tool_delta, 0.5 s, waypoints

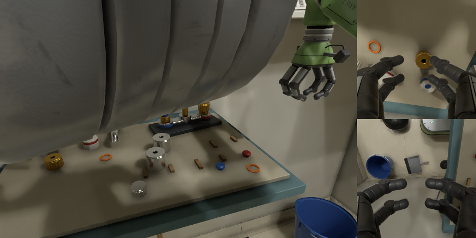R 338 198 558, 0 100 0, -97 0 -24, 26, tips 19 -21 131, 18 21 131, -18 21 130, -18 -21 130. L -309 250 457, 1 100 0, -90 1 -44, 42, tips 19 29 147, 18 -29 147, -18 -29 147, -18 29 147. Base. Camera 336, -1 41 91, 100 3 0

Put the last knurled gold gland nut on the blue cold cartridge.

R500500500t500499500i500501500m500500500r500500500 L500518519499500494501t500500500i500500500m500500500r500500500 B500500500
